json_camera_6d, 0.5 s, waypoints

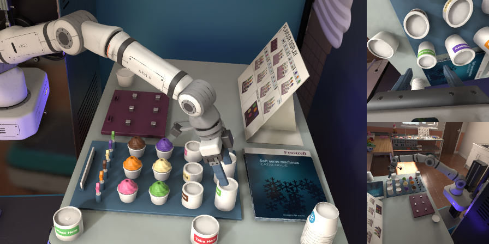R 109 125 1098, 34 81 48, 19 -56 81, 74. Camera 853, 6 -82 -57
{"arm": {"position": [0.109, 0.125, 1.098], "rotation": [-0.920, 0.183, 0.346, 0.192, -0.559, 0.806], "gripper": 0.074}}

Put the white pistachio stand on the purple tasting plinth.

{"arm": {"position": [0.118, 0.139, 1.103], "rotation": [-0.910, 0.198, 0.365, 0.201, -0.559, 0.805], "gripper": 0.074}}
